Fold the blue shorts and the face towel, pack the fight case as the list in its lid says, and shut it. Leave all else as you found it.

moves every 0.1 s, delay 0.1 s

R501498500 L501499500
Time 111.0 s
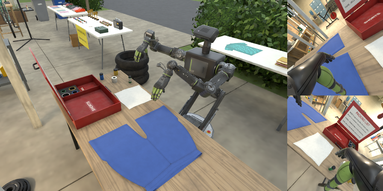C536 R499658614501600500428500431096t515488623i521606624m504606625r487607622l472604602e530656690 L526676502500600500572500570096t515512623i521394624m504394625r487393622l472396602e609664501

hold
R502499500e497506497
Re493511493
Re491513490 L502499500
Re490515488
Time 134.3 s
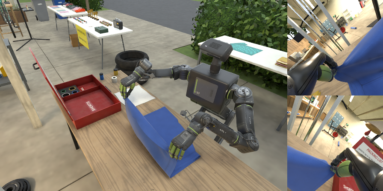C536 R473654468475595483423470444000t517540625i522555627m509552626r487547621l472549610e501661551 L537682385476595482577530556000t512449619i521443626m504441626r488450622l472448609e634680401

R489499486 L492498488500499500500 B483503496
R489498486499499501500 L492498488500499500500 B482503496
R489498485499499501500 L491499488 B483502495
R489498486 L491499487500499501500 B483502495
R488499486500499500500 L490498488 B483502496
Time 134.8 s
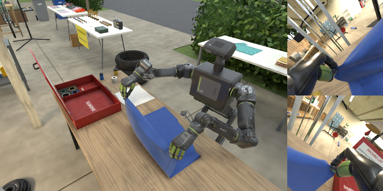C536 R473654467475595483423470444000t517540625i522555627m509552626r487547621l472549610e510660551 L537682384476595482577530556000t512449619i521443626m504441626r488450622l472448609e635678408

R488499486 L491498488500499500500 B483502496
R489498486500499501500 L492498488499499500500 B483502496
R489498486 L491499488 B483503496
R490498486499499500500e502494487 L492499488500499501500 B483503496
R490498486e502493488 L492499488500499501500 B484502496
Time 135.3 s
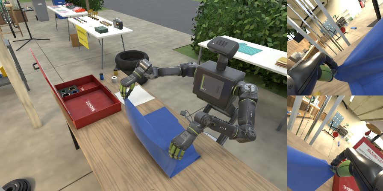C536 R473654467476595483423470444000t517540625i522554627m509552626r487547621l472549610e519658551 L537682384476595483577530556000t512449619i521443626m504441626r488450622l472448609e636675414

R490499487 L492498489 B484502496
R489499488500499501500 L492498489499499500500 B484502496
R490498489 L493498489 B485502496
R491497488 L493498490500499500500 B486502496
R491499488 L493499490 B486502496
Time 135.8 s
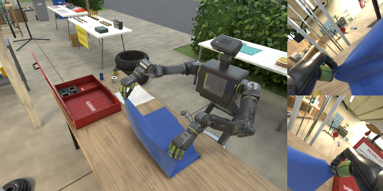C536 R473654467475595483423470444000t517540625i522554627m509552626r487547621l472549610e528654550 L537682384476595482577530556000t512449619i521443626m504441626r488450622l472448609e637672421

R492499489500499500500 L493499491500499501500 B486502497
R492498490 L494499491 B487502497
R493498491 L494497492499499500500 B488502497
R493499491 L495498492 B489501497
R493499492500499501500 L495499492500499500500 B489501497
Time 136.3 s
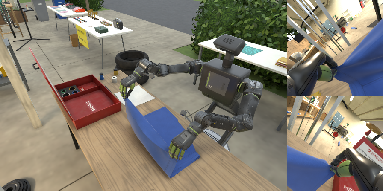C536 R473654467476595483423470444000t517540625i522554627m509552626r487547621l472549610e535651548 L537682384476595482577530556000t512449619i521443626m504441626r488450622l472448609e636669426

R493498493 L495498493 B490501497
R495498493 L496497494 B491501498
R496498493 L497499495 B492501498
R496499494 L497499495499499501500 B493501498
R497499496 L498498496 B493501498
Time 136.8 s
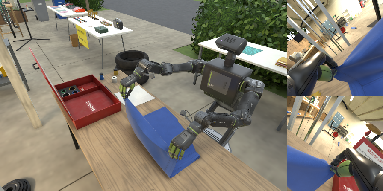C536 R472654467475595483423470444000t517540625i522554627m509552626r487547621l472549610e544647546 L537682384476595482577530556000t512449619i521443626m504441626r488450622l472448609e635665432

R498498496499499500500 L498498497 B494501499
R498498497 L499498497 B495501499
R499498498 L499498498 B496501499
R499499498 L500500498
L500499499 B498500500
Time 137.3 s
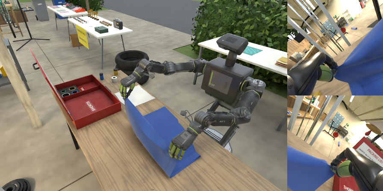C536 R473654467475595482423470444000t517540625i522554627m509552626r487547621l472549610e548645544 L537682384476595482577530556000t512449619i521443626m504441626r488450622l472448609e635663435

hold
R501499502
hold
hold
hold
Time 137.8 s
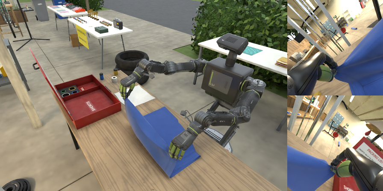C536 R473654467475595482423470444000t517540625i522554627m509552626r487547621l472549610e549644544 L537682384476595482577531556000t512449619i521443626m504441626r488450622l472448609e635663436

hold
hold
hold
R502499501
hold
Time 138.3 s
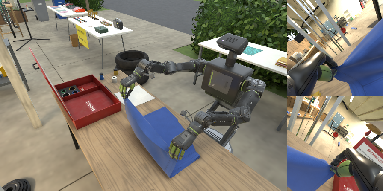C536 R473654467475595482423470444000t517540625i522554627m509552626r487547621l472549610e549644544 L537682384476595482577530556000t512449619i521443626m504441626r488450622l472448609e635663436

hold
hold
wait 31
R505498504 L503498502
R508497507499500501500 L505498504499500501500
R513497510498500503500 L507498505498500503500
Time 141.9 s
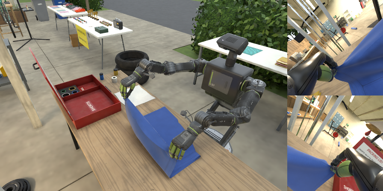C536 R474654468475595482423469444000t517540625i522554627m509552626r487547621l472549610e547647546 L538682385475595481577531556000t512449619i521443626m504441626r488450622l472448609e637664435

R517498513498500503500 L509498507498500503500
R521498516497500503500 L512499508498500503500
R524498517497500504500 L513499509497500504500
R524499518497500504500 L514499510497500505500
R525499518497500504500 L514499510497501505500
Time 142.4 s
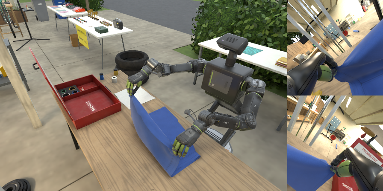C536 R483653475468592478426461446000t517540625i522554627m509552626r487547621l472549610e541656559 L542682388469592477574539554000t512449619i521443626m504441626r488450622l472448609e644671431

R524500518497500504500 L514500509498501504500
R524503517497500503500 L513501508498500504500
R524506517497500503500e498512524 L513503508497500504500
R524509516497500504500 L514504509497500504500
R524511516497500504500 L514505509497500504500
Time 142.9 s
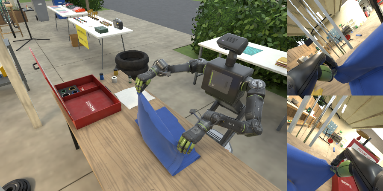C536 R497656484461587471429451449000t517540625i522555627m509552626r487547621l472549610e539666576 L550683393461588471571548551000t512449619i521443626m504441626r488450622l472448609e656682427

R523512516498500504500 L513505508497500504500
R522512515498500503500 L513506507497500504500
R522513515497500503500 L512506507498500504500
R522514515497500504500 L512506507498500504500
R521515514498500504500 L511507508497500504500
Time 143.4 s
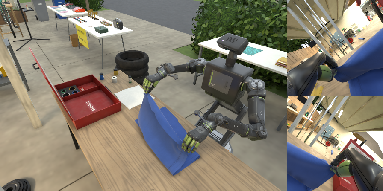C536 R509663492454582467433443452000t517540625i522555627m509552626r487547621l472549610e541674588 L556686397455583467567556549000t512449619i521443626m504441626r488450622l472448609e665689427

R521516514498500503500 L511508507497500504500
R520517514497500503500e506509521 L511508507498500504500
R519518513497500504500 L511508506497500504500
R518519512498500504500 L510509506497500503500
R518519512498500503500 L510510506498500503500e513509502
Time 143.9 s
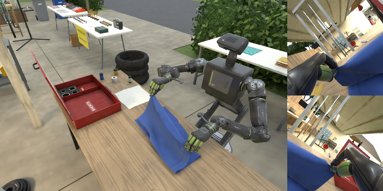C536 R519673499449577463437437455000t518540625i522555627m509552626r487547621l472549610e544680599 L561691401449577463563563545000t512449619i521443626m504441626r488450622l472448609e672696428

R518520512498500503500 L510510506498500504500e514509503
R517521511498500504500 L510511506497500504500
R516522510498500504500 L510511506497500503500
R515523510498500503500 L510511505498500503500
R514524510498500503500 L509511505498500504500
